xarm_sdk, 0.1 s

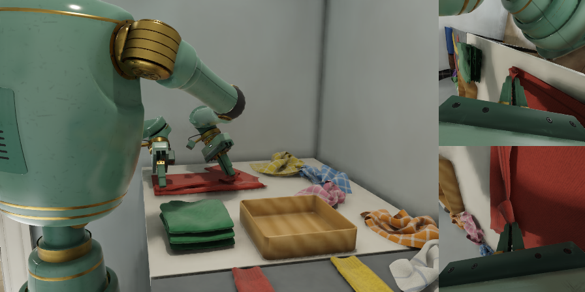R 495 -197 832, -19 -61 -77, 22 74 -64, 4. L 304 -71 828, -55 -50 -67, 50 45 -74, 4. Base. Camera -595 -769 1222, 85 48 -24, 49 -87 1
right.set_servo_cartesian([495.2, -197.0, 831.9, -140.3, -0.2, 163.2])
right.set_gripper_position(30)
left.set_servo_cartesian([303.6, -70.7, 827.6, -132.0, 0.0, 132.0])
left.set_gripper_position(31)
base.move(0.0, 0.0, 0.0)

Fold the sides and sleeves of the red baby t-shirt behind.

right.set_servo_cartesian([496.0, -194.6, 829.4, -139.9, 0.0, 163.7])
right.set_gripper_position(47)
left.set_servo_cartesian([303.4, -70.9, 826.8, -131.6, -0.2, 132.0])
left.set_gripper_position(50)
base.move(0.1, 0.0, 0.0)
